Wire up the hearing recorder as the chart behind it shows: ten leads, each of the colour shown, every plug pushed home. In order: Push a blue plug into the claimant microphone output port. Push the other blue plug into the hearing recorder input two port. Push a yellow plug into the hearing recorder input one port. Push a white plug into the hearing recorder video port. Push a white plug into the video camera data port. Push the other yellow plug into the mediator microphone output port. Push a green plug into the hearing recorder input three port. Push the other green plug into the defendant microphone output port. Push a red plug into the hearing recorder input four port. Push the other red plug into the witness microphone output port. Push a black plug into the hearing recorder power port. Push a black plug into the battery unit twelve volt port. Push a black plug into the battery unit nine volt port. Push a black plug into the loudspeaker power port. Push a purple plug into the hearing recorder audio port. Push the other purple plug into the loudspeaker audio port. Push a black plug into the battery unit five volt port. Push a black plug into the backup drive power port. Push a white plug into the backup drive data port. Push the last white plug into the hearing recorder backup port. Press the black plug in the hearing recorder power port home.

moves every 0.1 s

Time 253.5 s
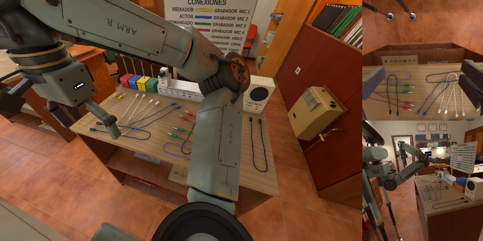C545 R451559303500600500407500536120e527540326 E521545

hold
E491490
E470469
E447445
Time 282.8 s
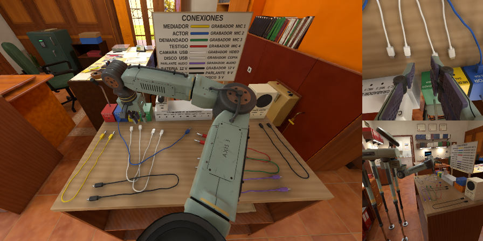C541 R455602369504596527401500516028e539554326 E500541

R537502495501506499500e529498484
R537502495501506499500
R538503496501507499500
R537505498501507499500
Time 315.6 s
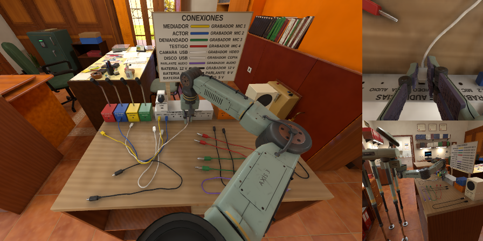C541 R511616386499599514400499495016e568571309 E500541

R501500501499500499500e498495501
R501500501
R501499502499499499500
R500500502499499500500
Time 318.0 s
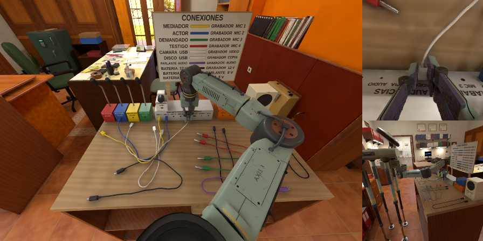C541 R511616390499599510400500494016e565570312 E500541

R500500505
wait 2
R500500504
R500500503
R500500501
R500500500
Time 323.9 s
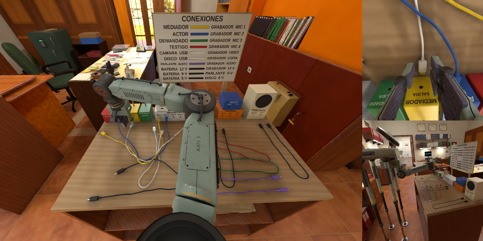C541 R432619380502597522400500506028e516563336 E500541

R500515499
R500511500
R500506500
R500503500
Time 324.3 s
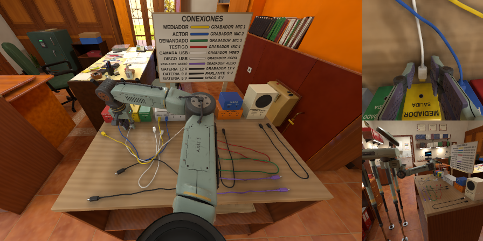C541 R432623380501597522400499507028e517566336 E500541

hold
hold
R500500500500500500481
hold
hold
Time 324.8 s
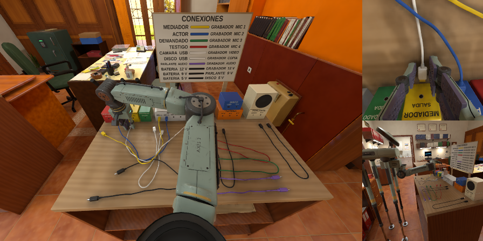C541 R432623380501597522400499507019e517566336 E500541

hold
hold
hold
hold
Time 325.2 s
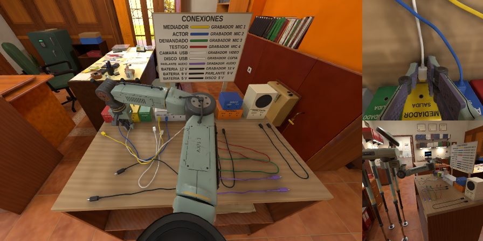C541 R432623380501597522400499507016e517566336 E500541

hold
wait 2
R500497499
R500493497
R500486495e500489497
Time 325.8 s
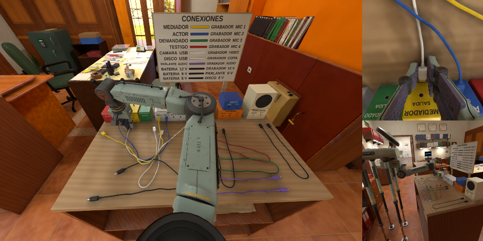C541 R432622380501597523400499507016e517565336 E500541

R502481494
R508477492500499499500
R515476491500498500500
R523481492500497500500
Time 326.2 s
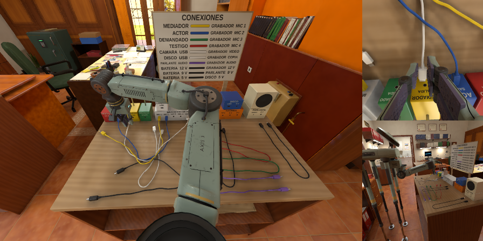C541 R435612377501597523400500506016e520559334 E500541

R529487494499496500500
R531492495499496499500e530495490
R533492495500496499500
R534491495500496500500
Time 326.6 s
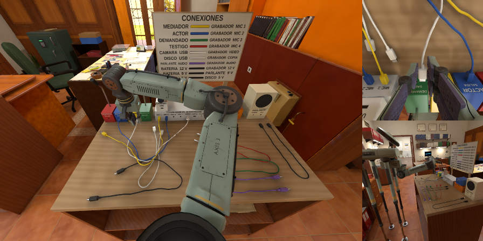C541 R448608374500597523400500500016e533558330 E500541

R535491496499496500500e531498485
R536490498
R534489500499498500500
R533490503
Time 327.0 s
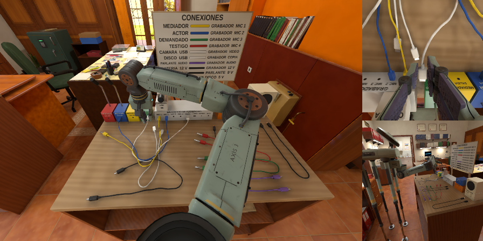C541 R462603373498597522400499496016e546557324 E500541

R531492505e521498487
R526494509500500499500
R522494512
R515497515
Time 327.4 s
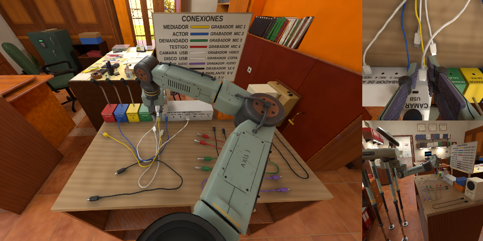C541 R474601377498598522400500495016e552558320 E500541

R509498515
R504499514
R502500512
R500501508
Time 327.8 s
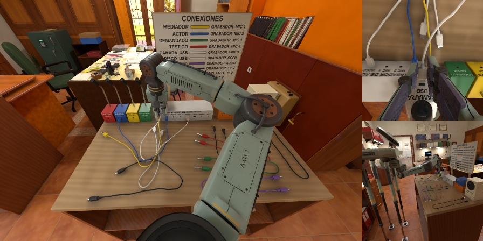C541 R476601382499598522400500495016e551558321 E500541

R500500505
R499500502
R500500501
hold
hold
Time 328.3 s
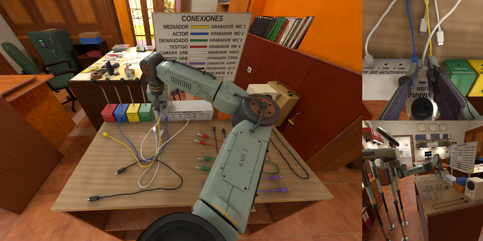C541 R476601384499597522400500495016e551559321 E500541

R500500500501500500500
R500501501
R500501501502500500500
R500501501
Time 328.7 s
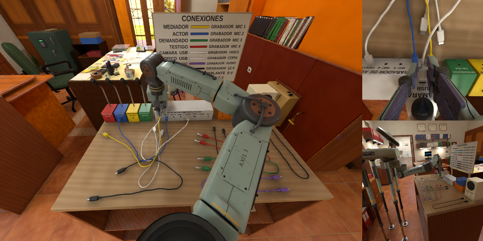C541 R476601384499597524400500495016e551559321 E500541

hold
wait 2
R500500501
R500500502
R500500503500500501500
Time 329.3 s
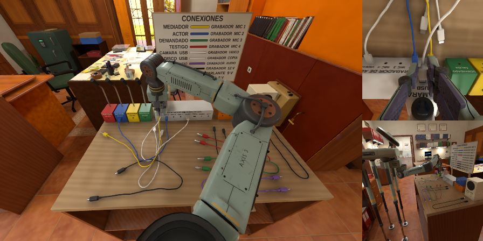C541 R476601385499597524400500495016e551559321 E500541

R500500503
R500500503
hold
hold
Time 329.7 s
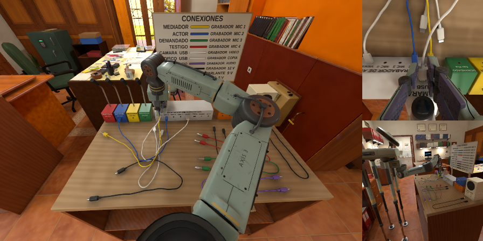C541 R476601385498597524400499495016e551559321 E500541

hold
R500500503
hold
R499500504
R499500505e498496500
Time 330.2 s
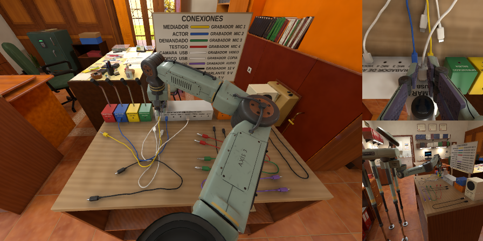C541 R476601386498597523400499495016e551559322 E500541

R499500507
R500500507
R500501507
hold
